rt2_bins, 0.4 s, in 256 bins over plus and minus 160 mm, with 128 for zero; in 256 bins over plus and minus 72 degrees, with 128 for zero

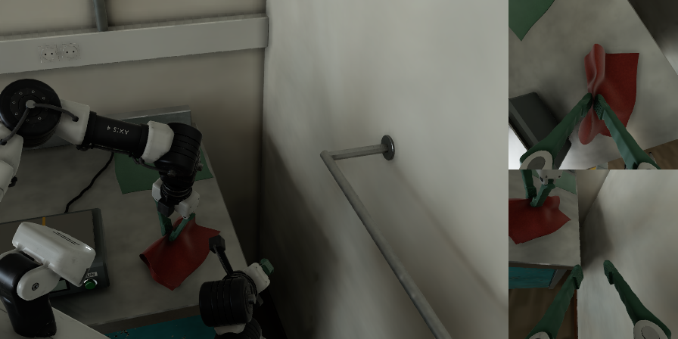R 595 -77 1002, 78 22 -58, 59 -58 57, 43. L 668 194 937, 9 24 -97, 0 -97 -24, 3. Camera -129 -471 1878, 70 39 -59, 49 -87 2

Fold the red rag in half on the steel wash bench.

0 128 128 128 128 128 128 166 163 165 129 149 129 95 245
